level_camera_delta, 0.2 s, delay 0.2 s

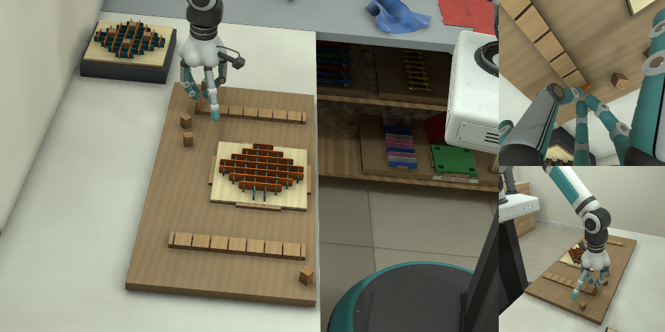R -36 989 1487, 0 100 0, -100 0 0, 9, tips 0 -12 146, 113 -36 129, 7 10 147, -8 10 147, -113 -37 129. Camera 1068, 5 63 78, 100 -7 0

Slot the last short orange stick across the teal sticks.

R496527507500507500499t500499500i500500500m499500500r500500500l500500500
